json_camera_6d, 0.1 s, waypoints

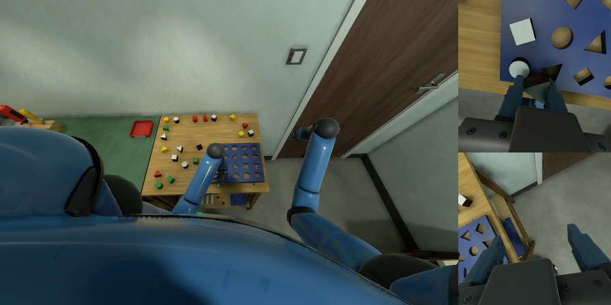R 349 -60 733, 12 9 99, 97 22 -13, 94. L -55 108 824, -1 50 87, 100 -1 2, 33. Base. Camera 1636, 0 -50 -87
{"right": {"position": [0.349, -0.060, 0.733], "rotation": [0.229, -0.972, 0.057, 0.967, 0.220, -0.131], "gripper": 0.094}, "left": {"position": [-0.055, 0.108, 0.824], "rotation": [-0.016, -0.868, 0.496, 1.000, -0.010, 0.015], "gripper": 0.033}, "base": [0.000, 0.000, 0.000]}

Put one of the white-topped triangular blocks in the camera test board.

{"right": {"position": [0.349, -0.060, 0.734], "rotation": [0.229, -0.972, 0.057, 0.967, 0.220, -0.131], "gripper": 0.094}, "left": {"position": [-0.027, 0.109, 0.836], "rotation": [0.054, -0.867, 0.495, 0.999, 0.046, -0.027], "gripper": 0.000}, "base": [0.000, 0.000, 0.000]}
